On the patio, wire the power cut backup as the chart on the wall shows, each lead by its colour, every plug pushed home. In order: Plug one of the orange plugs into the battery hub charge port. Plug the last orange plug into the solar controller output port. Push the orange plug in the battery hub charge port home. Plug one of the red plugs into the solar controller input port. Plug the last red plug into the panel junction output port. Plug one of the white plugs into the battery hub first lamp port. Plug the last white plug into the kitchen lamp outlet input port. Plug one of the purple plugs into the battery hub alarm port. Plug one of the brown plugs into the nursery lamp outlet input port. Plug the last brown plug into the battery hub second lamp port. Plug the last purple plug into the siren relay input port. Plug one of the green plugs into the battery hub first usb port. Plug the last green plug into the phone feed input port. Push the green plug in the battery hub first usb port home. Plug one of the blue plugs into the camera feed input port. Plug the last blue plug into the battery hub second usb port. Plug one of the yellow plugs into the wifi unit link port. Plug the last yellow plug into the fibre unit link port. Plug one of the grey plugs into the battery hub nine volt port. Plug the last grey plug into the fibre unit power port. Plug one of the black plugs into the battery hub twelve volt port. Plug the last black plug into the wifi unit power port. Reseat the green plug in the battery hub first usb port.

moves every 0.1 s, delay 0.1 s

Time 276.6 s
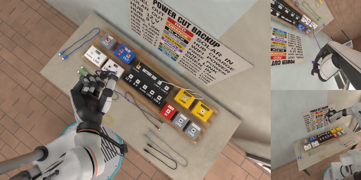C581 R474651294540498592442577527000t525554655i526579657m510564589r485561579l468560572e384659174

R467501519504491503500
R468502517504491503500
R469503515504491503500
R469504516504492504500
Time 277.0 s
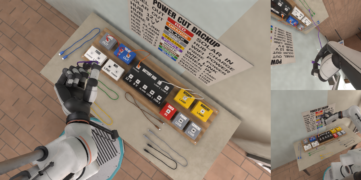C581 R459651303529493595436573525000t525554655i526579657m510564589r485561579l468560572e384660171

R468503517504491504500
R467504517503491504500
R468504516503491504500
R467504517503491504500
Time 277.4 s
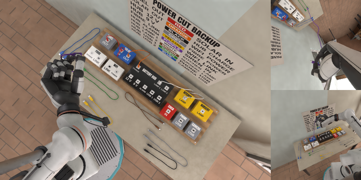C581 R445651310519489598430568521000t525554655i526579657m510564589r485561579l468560572e385660168

R467505517503490504500
R468504517503490504500
R468504518503491505500
R468505519503491505500
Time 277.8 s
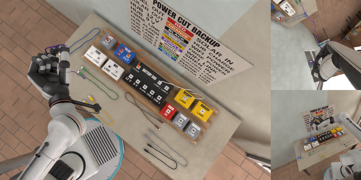C581 R430652318507485599423563515000t525554655i526579657m510564589r485561579l468560572e388659168

R469505519502491505500
R469504518502491505500
R469504516502492505500
R473506514502493505500
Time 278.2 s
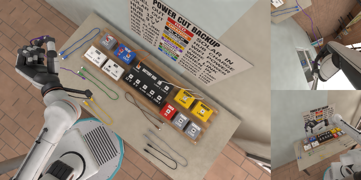C581 R415653326497482598418556507000t525554655i526579657m510564589r485561579l468560572e393658170

R478509511501494505500
R487517507500497506500
R494525502499500507500
R502532498497502508500
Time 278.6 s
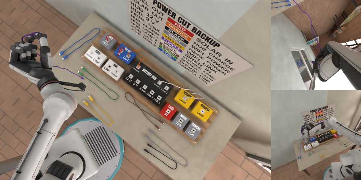C581 R407658330493481598413549503000t525554655i526579657m510564589r485561579l468560572e395658172

R508534496497503509500t501508496
R512536495497504508500t501509496
R513536494496505508500
R515534494496506507500
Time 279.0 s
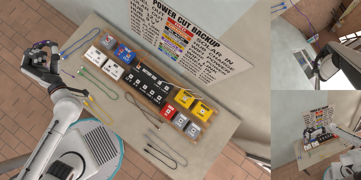C581 R411673329501485599408538506000t525554655i526579657m510564589r485561579l468560572e394658171

R519532494497507507500i502491496
R523531493497508506500
R524529492497508506500
R523527491497508505500
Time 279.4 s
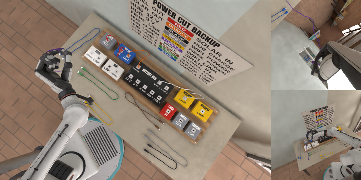C581 R420687326512490599405529515000t525553655i526579657m510564589r485561579l468560572e393658170

R522525492497508505500
R523526492497509505500
R525528493497509506500
R525528493497509506500
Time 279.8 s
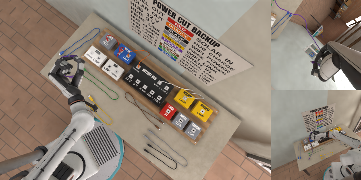C581 R431698323525496597406522525000t525553655i527579657m510564589r485561579l468560572e391659170

R525528493497509506500i501491495
R524527494497509505500
R524527494497509505500
R525527493497509505500
